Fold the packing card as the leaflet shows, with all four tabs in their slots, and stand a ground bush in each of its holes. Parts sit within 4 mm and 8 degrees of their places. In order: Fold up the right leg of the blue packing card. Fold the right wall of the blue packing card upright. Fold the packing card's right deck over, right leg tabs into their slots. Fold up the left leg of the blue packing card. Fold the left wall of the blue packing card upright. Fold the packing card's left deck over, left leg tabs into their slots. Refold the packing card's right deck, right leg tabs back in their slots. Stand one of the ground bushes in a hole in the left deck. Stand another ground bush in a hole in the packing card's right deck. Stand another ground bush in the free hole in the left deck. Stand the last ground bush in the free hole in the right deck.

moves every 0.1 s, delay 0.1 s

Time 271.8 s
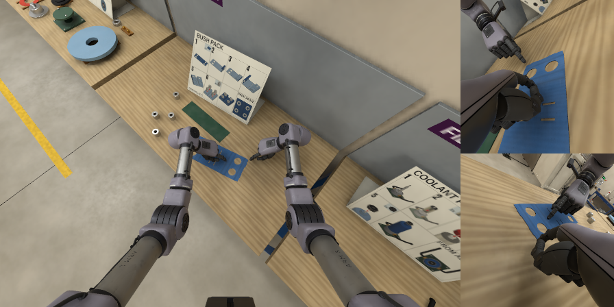C569 R541701325500600500400500498000t533578595i526610622m505540564r489537558l473536554e555637252 L477704325505600500400505499000t533422595i527389621m505460564r489463558l473464554e456637251 E500569

R497499497500500501500 L500498499
R493499495500500503500 L499494499
R490499493500500504500 L496491501i500503501
R488500491500500505500 L485489506i500499500
R487501491500500505500 L472489512500499502500i500497500
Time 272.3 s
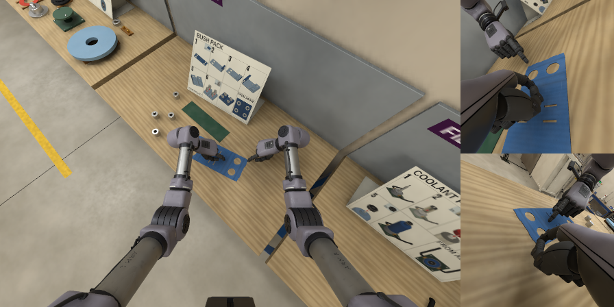C569 R537700323496600500400496498000t533578595i526610622m505540564r489537558l473536554e554639250 L476701325503600500400503498000t533422595i526393622m505460564r489463558l473464554e456637250 E500569

R484502491500500506500 L459491517500497503500
R484503490500500506500 L453495519500494502500
R485505489499500506500 L451500519500492501500
R485507490499500506500 L453504518500491501500
R487508492500500505500 L463507515501493500500
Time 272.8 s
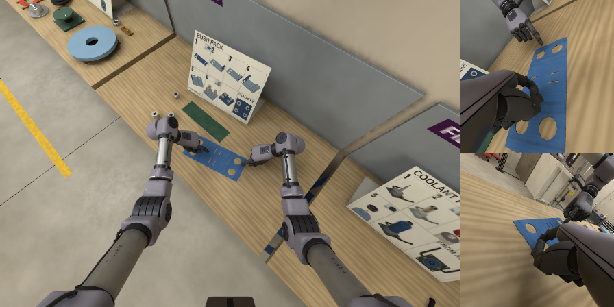C569 R529702318485599499401485498000t533578595i526610622m505540564r489537558l473536554e553641244 L453698334500600500401500489000t533422595i526390622m505460564r489463558l473464554e443634257 E500569

R490509493500500504500 L474508510501495500500
R493509494500500503500 L485509505
R496508497500500502500 L494509503
R499507499 L499508502
R501505501i500501499 L500505500
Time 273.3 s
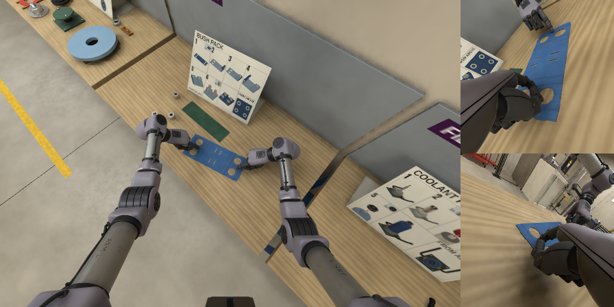C569 R524706315479598500402479498000t533578595i526611621m505540564r489537558l473536554e551642242 L443703338500600500402500483000t533422595i526390622m505460564r489463558l473464554e435628263 E500569

L499504498i500501500
R502502502 L499503496500501501500i500501500
R504501504500501498500i500497501 L498503493
R505501506500501497500 L498503490499502501500
R505500506500500497500 L497502487499504501500
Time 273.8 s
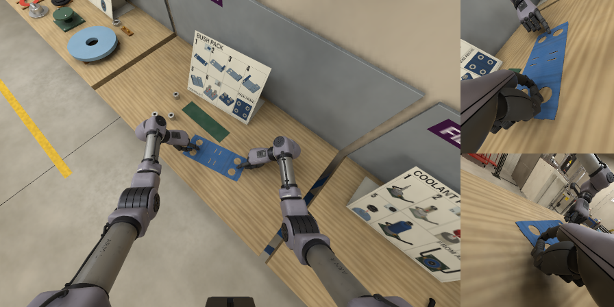C569 R526706316480598499402480499000t533578595i527614620m505540564r489537558l473536554e552642244 L442703337501600501401501484000t533422595i527387620m505460564r489463558l473464554e435629263 E500569

R506500508501500496500 L497502485500505501500i500504501
R506500510501500496500i499495502 L497502484500505501500
R504500509500500496500i499494502 L497502483499505501500i500504501
R504499510500500496500 L498502484499505501500i500504501
R503500509500500496500i499494503 L500502484500504501500
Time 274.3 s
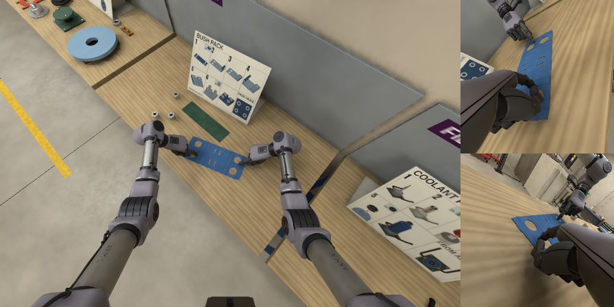C569 R528706321485599500401485498000t533578595i527613620m505540564r489537558l473536554e552639248 L441703330500600500400500492000t533422595i527389620m505460564r489463558l473464554e433633257 E500569

R503500508500501496500i499494503 L500502485500504501500
R502500507500501497500 L500503487499504501500
R501501505500500497500i499491503 L500503490i500503502
R501501503i499491503 L500503493
R500500500 L500501495499501501500i500504502
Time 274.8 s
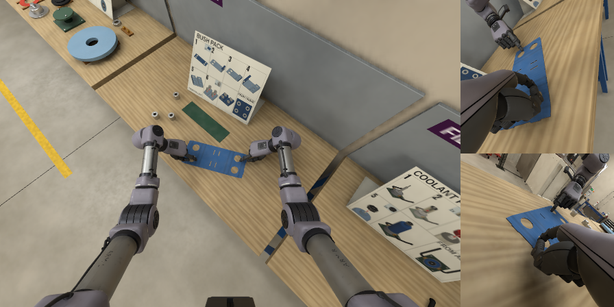C569 R529705325488599500401488498000t533578595i527612621m505540564r489537558l473536554e552637253 L441703325500600501400500497000t533422595i527389621m505460564r489463558l473464554e433637251 E500569

R501498499 L501498496
R501494499500501498500i499493503 L501494498500501501500
R502491499500501497500 L504492499
R506491500500500497500i500501500 L516491500500500499500i500498499
R511493501500499497500i501505498 L530492500500500498500i500497499
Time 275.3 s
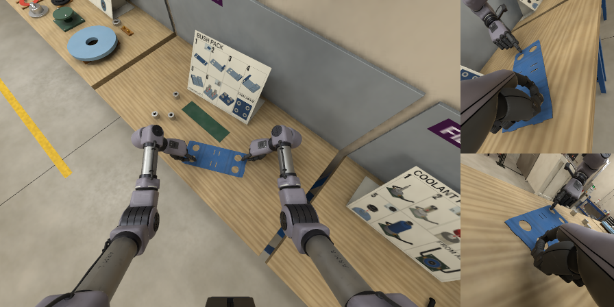C569 R529702325491600500400491499000t533578595i526604624m505540564r489537558l473536554e551637252 L442700324500600500400500498000t533422595i526393622m505460564r489463558l473464554e433637250 E500569

R517495501500500496500i501506498 L543495501500500498500
R519497501500500496500 L549498501500500498500
R518499500500500497500i500502499 L553502501
R516501500500500497500 L551505501
R511502500500500497500 L542506501
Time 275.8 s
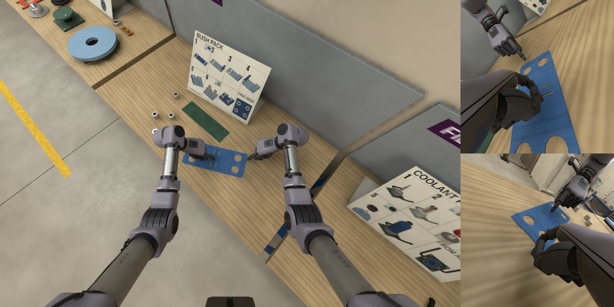C569 R539700325497600500400497498000t533578595i526610622m505540564r489537558l473536554e554638252 L467699324503600500400503498000t533422595i526390621m505460564r489463558l473464554e447639249 E500569

R506501500500500498500 L529506501
L514504500
L505502500
hold
R500500500
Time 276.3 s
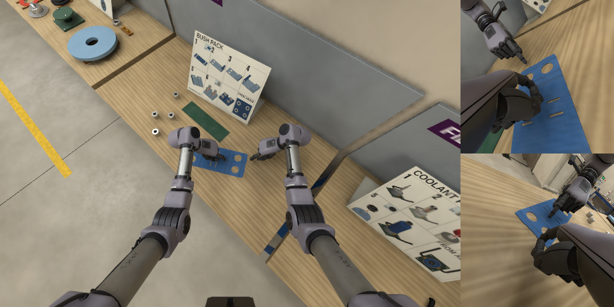C569 R541700325500600500400500498000t533578595i526610621m505540564r489537558l473536554e555638252 L477701324503600500400503498000t533422595i526390621m505460564r489463558l473464554e457638249 E500569

R499500501 L496499500
R492499502 L479498500
R483498504500500501500 L460498500
R478498506 L450497501
R479498506500500501500 L449497501
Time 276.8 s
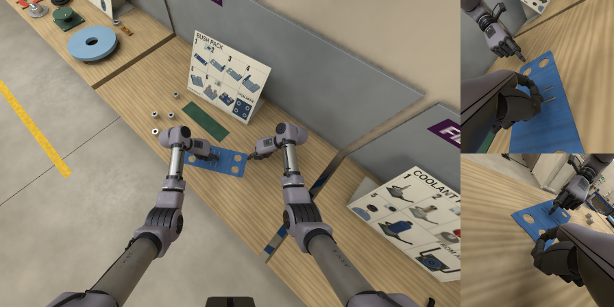C569 R536700326499600500400499498000t533578595i526610621m505540564r489537558l473536554e553637253 L466700324503600500400503498000t533422595i526390621m505460564r489463558l473464554e451638249 E500569

R480498506500500501500 L450498501
R480498505500500501500 L450499501
R482502505500500501500 L453502501
R487508503500500501500 L460507501
R494510501 L476509500
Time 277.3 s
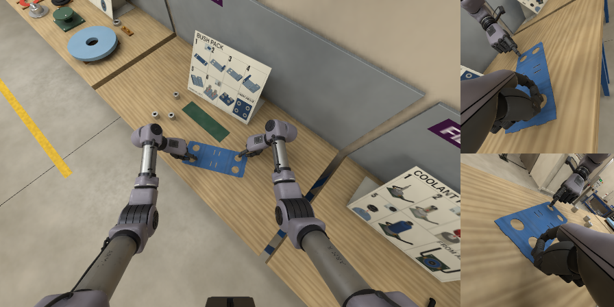C569 R526700329497600500400497498000t533578595i526610621m505540564r489537558l473536554e547634256 L440700325503600500400503498000t533422595i526390621m505460564r489463558l473464554e432637251 E500569

R499508500 L492508500
R501506500 L500506499
R500504500 L501503499
R500502502 L501502496
R500501504 L502501492
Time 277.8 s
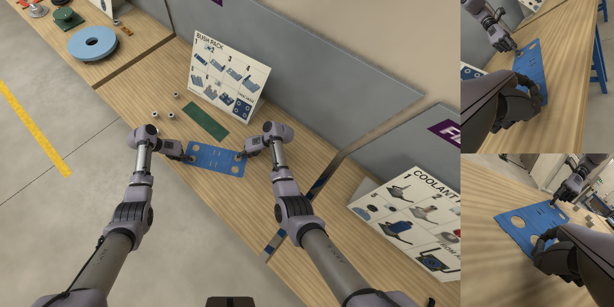C569 R525704330497600500400497498000t533578595i526610621m505540564r489537558l473536554e546633257 L436703325503600500400503498000t533422595i526390621m505460564r489463558l473464554e429635253 E500569

R500500506 L503501486
R499500509 L503501482
R498500511 L503501480
R498500511 L503501481
R499500508 L503500485
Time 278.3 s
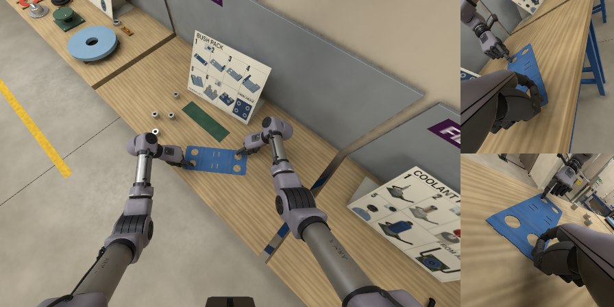C569 R524704334497600500400497498000t533578595i527611621m505540564r489537558l473536554e546629263 L438704317503600500400503498000t533422595i526390621m505460564r489463558l473464554e428640244 E500569

R500500505 L502500489
R500499502i500499501 L501499495
R500497499 L500497500
R500493498 L500494502
R501491497 L503491503
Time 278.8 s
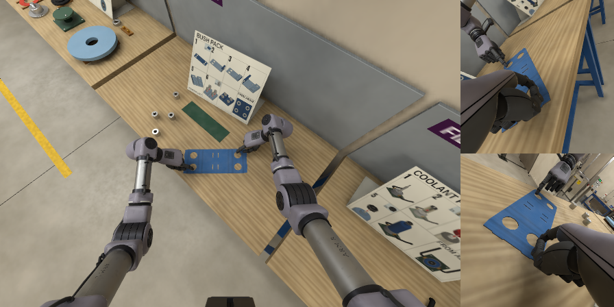C569 R524703336497600500400497498000t533578595i526610622m505540564r489537558l473536554e546626266 L438703313503600500400503498000t533422595i526390621m505460564r489463558l473464554e428642239 E500569

R507490494i500500499 L518490506
R514492491500500499500 L535492510
R521495488 L546496513
R522498487500500499500 L549498514
R521500487500500499500 L547499513
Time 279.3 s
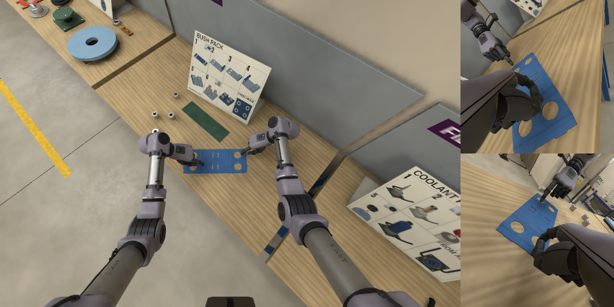C569 R531698331498600500400498498000t533578595i526610621m505540564r489537558l473536554e549633258 L453699318503600500400503498000t533422595i526390621m505460564r489463558l473464554e437642242 E500569

R521501487 L548500513
R520504489500500499500 L547505513
R516507491 L541508511
R508506495499500499500 L524505506
hold
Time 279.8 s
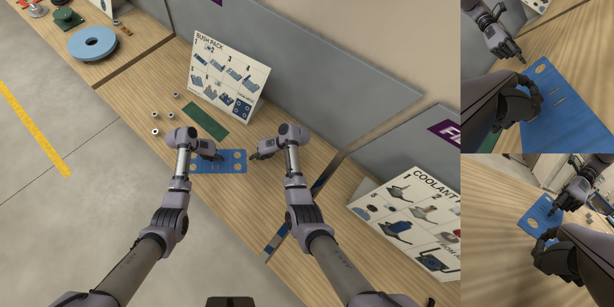C569 R541700325500600500400500498000t533578595i526610621m505540564r489537558l473536554e555638252 L477701324503600500400503498000t533422595i526390621m505460564r489463558l473464554e455638249 E500569

hold
hold
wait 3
R499500500
hold
hold
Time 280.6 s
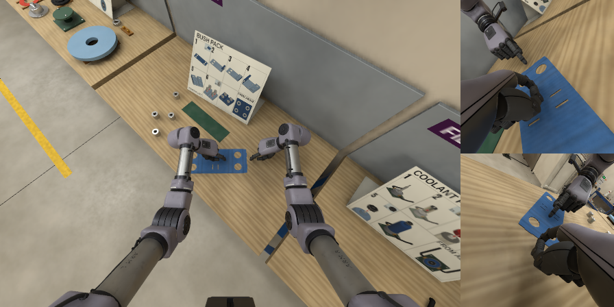C569 R541701325500600500400500498000t533578595i526610621m505540564r489537558l473536554e555637252 L477701324503600500400503498000t533422595i526390621m505460564r489463558l473464554e456638249 E500569

hold
R500505498500500502500 L500506499
R499509496500501504500 L500512498500501500500
R498510496 L500512498
R495508498 L500509499
R493505499
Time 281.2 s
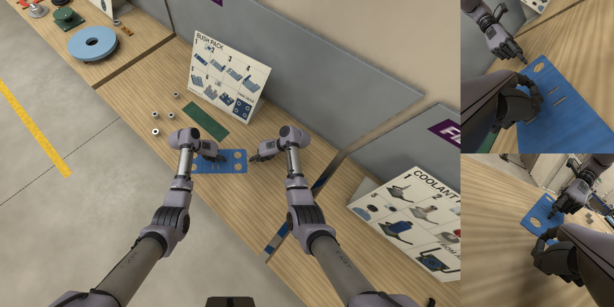C569 R540703324497600500400497499000t533578595i526610621m505540564r489537558l473536554e556638251 L477704324504600500400504499000t533422595i527389621m505460564r489463558l473464554e456637250 E500569

R493503499i500499501
R491503498i500498501 Li500504502
R490503498i500499501 Li500505502
R492501498i500502500
R495498498i501506499 Li499505502
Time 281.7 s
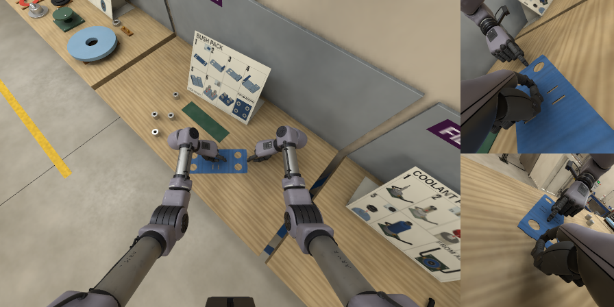C569 R537704324495600500400495499000t533578595i526605623m505540564r489537558l473536554e554638251 L477704324506600500400506499000t533422595i527388620m505460564r489463558l473464554e455637250 E500569

R496495499i501506499
R496492499i501511496 Li499506503
R495489499 Li499507503
R495488499i501513495
R494488499i501514495
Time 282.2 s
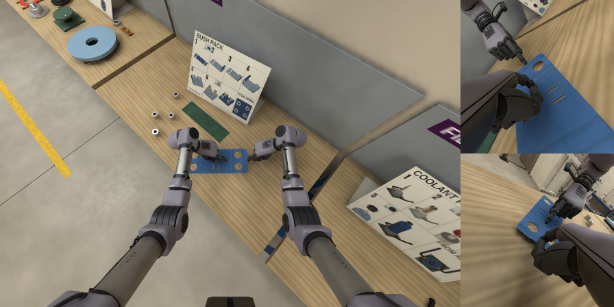C569 R536700324497600500400497499000t533578595i526602624m505540564r489537558l473536554e553638250 L477704324506600500400506499000t533422595i527388621m505460564r489463558l473464554e455637251 E500569

R493489499i502515494
R492490499i502515494 Li499507502
R491490499i502516493
R490491499i502514495 Li499507502
R490493499i502515494
